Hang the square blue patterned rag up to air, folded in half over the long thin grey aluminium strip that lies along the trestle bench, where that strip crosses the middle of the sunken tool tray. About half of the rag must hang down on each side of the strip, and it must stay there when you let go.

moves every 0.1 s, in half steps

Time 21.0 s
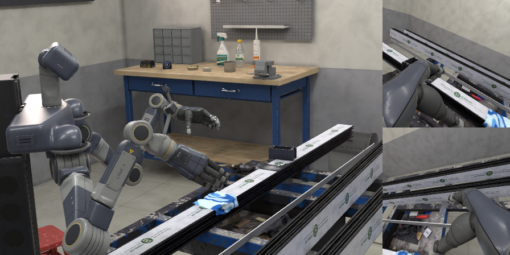C514 R509624623543559568575519437096t515488623i521606624m504606625r487607622l472604602e430650572 L507630769531550419405518474096t515512623i521394624m504394625r487393622l472396602e432674777

R498498500 L498498500
R498494500 L498494500
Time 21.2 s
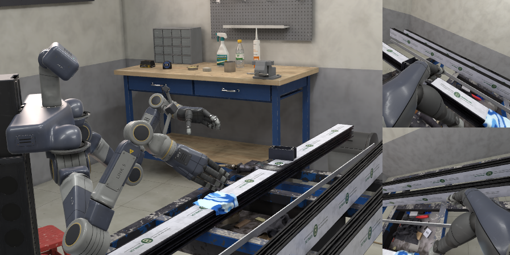C514 R509624623543559568575519437096t515488623i521606624m504606625r487607622l472604602e430650572 L507629769531550419405518474096t515512623i521394624m504394625r487393622l472396602e432674777

R498484502e502486500 L498484500e500486500
R498470502e500470502 L498470502e498470498
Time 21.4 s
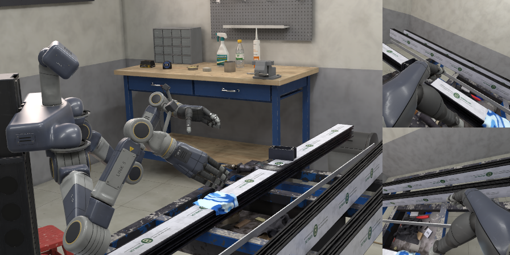C514 R509622623543559569575519437096t515488623i521606624m504606625r487607622l472604602e431649572 L507627769531550419405518474096t515512623i521394624m504394625r487393622l472396602e432672778

R496458501e500458500 L498458502e500458498
R496448499e504452499 L496450499e504454503
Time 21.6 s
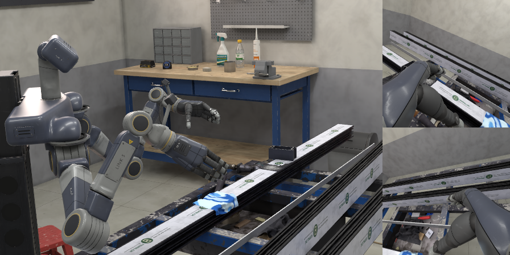C514 R509617623543559568575519437096t515488623i521606624m504606625r487607622l472604602e431644572 L507622769531550419405518474096t515512623i521394624m504394625r487393622l472396602e432668777

R498448500e506452499 L498450500e504454503
R500454500e504456501 L498454500e502456502
